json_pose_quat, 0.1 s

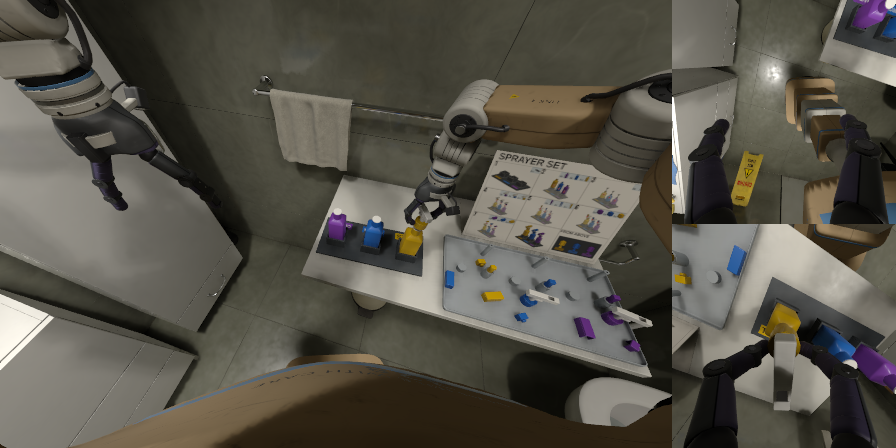R 469 -250 199, 0 0 -100, -12 99 0, 28, tips 0 -23 146, 0 22 146. L 343 257 426, 0 0 -100, 0 -100 0, 126, tips 0 75 146, 0 -74 147. Base. Camera 92 -2 686, 61 -2 -79, -3 -100 0
{"right": {"position": [0.469, -0.250, 0.199], "rotation": [0.001, -0.060, 0.998, 0.001], "gripper": 0.028, "thumb": [0.000, -0.023, 0.146], "index": [0.000, 0.022, 0.146]}, "left": {"position": [0.343, 0.257, 0.426], "rotation": [0.001, -1.000, 0.000, 0.001], "gripper": 0.126, "thumb": [0.000, 0.075, 0.146], "index": [0.000, -0.074, 0.147]}, "base": [0.000, 0.000, 0.000]}

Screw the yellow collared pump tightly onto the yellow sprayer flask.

{"right": {"position": [0.477, -0.253, 0.198], "rotation": [0.006, -0.065, 0.998, 0.000], "gripper": 0.013, "thumb": [0.000, -0.009, 0.141], "index": [0.000, 0.002, 0.140]}}
